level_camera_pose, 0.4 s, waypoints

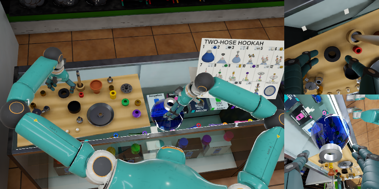R 205 1065 631, -36 93 12, -30 1 -95, 111, tips 0 -67 146, 12 61 148, -12 61 147. L -287 1132 735, 0 100 0, 97 0 -23, 68, tips 0 43 146, 12 -42 146, -12 -42 146. Base. Camera 1190, 6 84 54, 100 -7 0
R551766408464593512470501405111t500500500i500500500m500500500 L428783434500600500597500477068t500500500i500500500m500500500 B500500500

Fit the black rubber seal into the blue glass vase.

R551766408464593512470501405126t500492499i500513499m500513499 L428783434500600500597500477069
